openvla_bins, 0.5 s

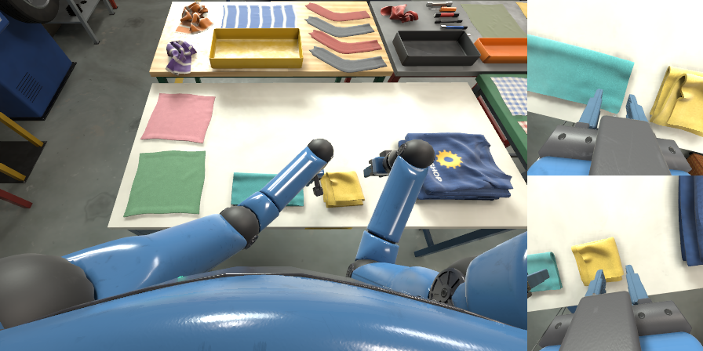R 369 -9 799, 0 18 98, 100 -1 0, 39. L 135 23 881, -11 40 91, 99 4 11, 45. Base. Head 0 62. Camera 1662, 0 -47 -88

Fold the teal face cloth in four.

128 128 128 129 128 128 97 128 128 128 128 128 128 121 128 128 128 128 128
